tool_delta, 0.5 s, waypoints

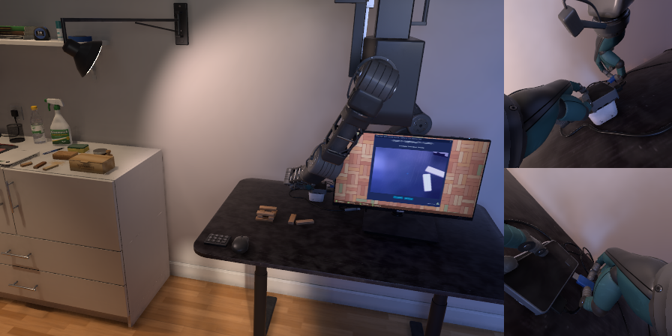R 417 763 1782, 15 99 1, 9 -2 100, 6, tips 18 32 106, 19 60 108, 7 46 63, -10 43 55. L 279 771 1722, 27 91 30, -27 37 -89, 0, tips 33 -78 95, 31 -115 119, 5 -40 64, -10 -38 59. Base. Camera 820, 1 35 94, 100 -2 0

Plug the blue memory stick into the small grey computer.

R499499501500500500494t500505497i501492495m500499501r500500500 L500504510497500500500t500500500i495511505m500500500r500501500 B499500500
